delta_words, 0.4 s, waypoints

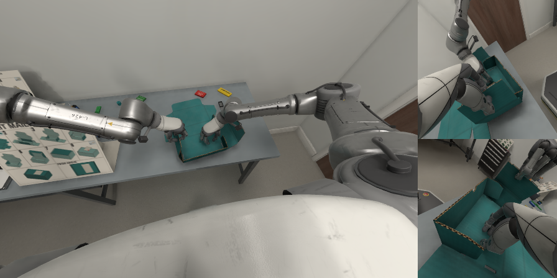R 11 663 408, 0 100 0, -95 0 -32, 16, tips 16 35 134, 25 68 135, 6 68 135, -11 68 131. L -140 552 343, 0 100 0, -95 -1 -32, 0, tips 18 -40 121, 20 -57 122, 7 -48 68, -12 -46 61. Base. Head -13 58. Camera 682, 0 85 53, 100 0 0

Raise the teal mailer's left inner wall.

R down 13 near 2 tipaway 0 open 10t499496501i501509502m500500500 L left 60 down 4 near 19 tipaway 2 tipright 6t500501500i500499500m500500501r500500500 B500500500
